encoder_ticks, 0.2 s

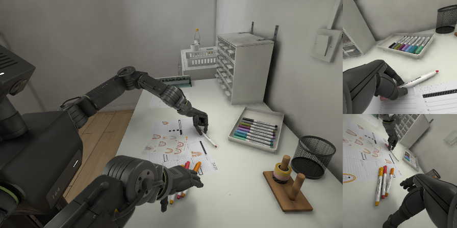R joints 116 51 -103 114 95 -53 20, 499 -106 802, 3 4 -100, 71 70 5, 81, tips 13 -10 103, 18 89 104, 3 90 105, -11 90 102, -24 88 86. L joints 111 52 -110 104 68 -57 95, 602 203 753, 15 -38 -91, -90 -44 4, 1, tips 13 -28 105, 13 -47 106, 6 -38 53, -8 -34 48, -18 -34 44. Torso joints 411. Camera 530 -374 1198, -8 86 -51, 99 2 -10
3369,2631,882,3342,3132,1450,2279,81,13,-10,103,18,89,104,3,90,105,-11,90,102,-24,88,86,3313,2644,797,3229,2823,1395,3125,1,13,-28,105,13,-47,106,6,-38,53,-8,-34,48,-18,-34,44,411

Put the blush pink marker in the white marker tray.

3369,2631,882,3341,3132,1450,2279,81,13,-10,103,18,89,104,3,90,105,-11,90,102,-24,88,86,3317,2643,800,3226,2830,1392,3119,0,14,-40,101,15,-35,101,6,-38,52,-8,-34,48,-18,-34,43,411
